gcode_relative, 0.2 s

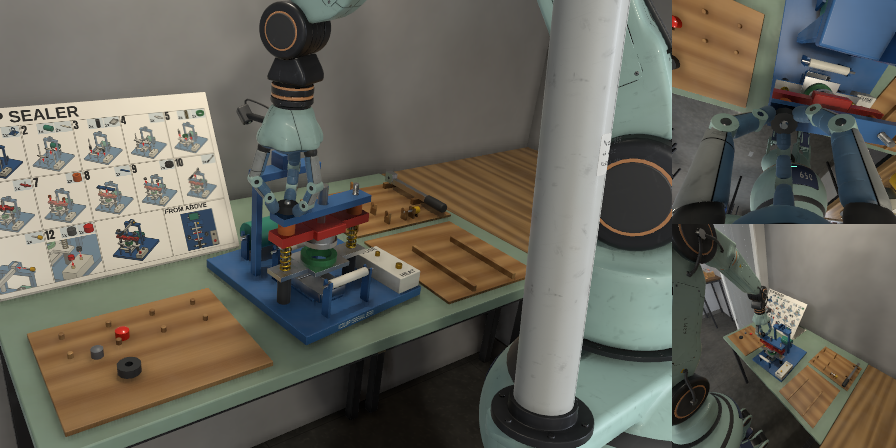R 397 169 193, 0 1 -100, -23 -97 0, 24, tips 0 -19 147, 17 10 146, -19 10 147. Base. Camera -325 650 571, 71 -56 -43, -60 -80 7

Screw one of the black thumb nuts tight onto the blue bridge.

G91 G1 X0.1 Y-0.2 Z-0.2 A0.1 B0.0 C-15.8 S9.3
